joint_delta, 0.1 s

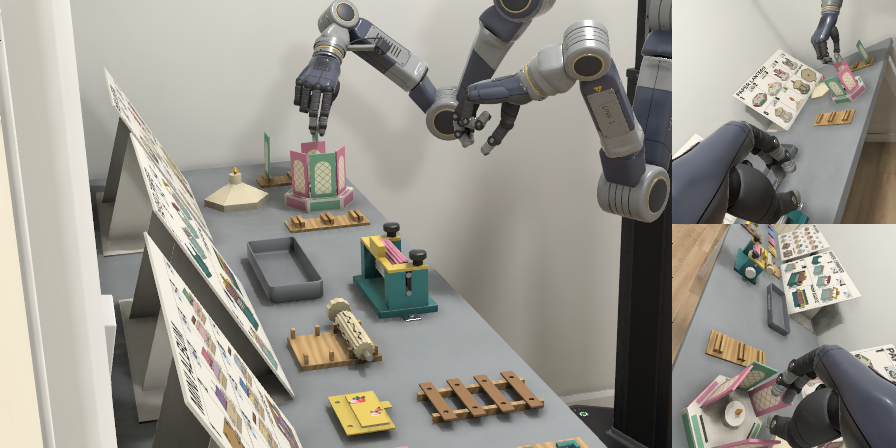R joints 59 37 -24 95 62 -102 -61, 467 -355 150, 22 0 -98, 62 77 14, 16, tips 15 31 125, 24 62 126, 7 62 125, -10 40 66, -22 39 59. L joints 12 29 5 114 57 -110 -39, 441 130 210, 17 -29 -94, -47 81 -34, 16, tips 15 -31 125, 23 -63 126, 7 -62 125, -10 -40 66, -21 -39 59. Torso joints 568. Base. Camera 1459 1535 630, -45 -84 -30, -87 48 -4

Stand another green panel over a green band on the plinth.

R518491518502482503551499t500500500i500500500m500500500r500500499l500500500 L500500500500500500500501t500500500i500500500m500500500r500500500l500500500 B500500500
